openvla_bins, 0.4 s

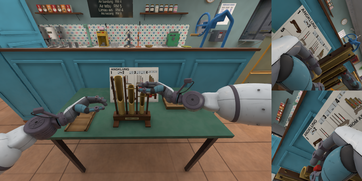R 31 -10 504, -100 2 2, 1 -39 92, 12, tips 21 42 153, 34 75 154, 9 75 154. L -175 74 472, 100 0 1, 1 55 -84, 20, tips 21 -38 153, 30 -78 154, 5 -78 155. Base. Head 0 33. Camera 523, 0 -84 -55

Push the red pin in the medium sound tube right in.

132 128 129 128 128 128 30 128 128 128 128 128 128 128 128 128 128 128 128 128 128 128 43 128 128 128 128 128 128 128 128 128 128 128 128 128 128
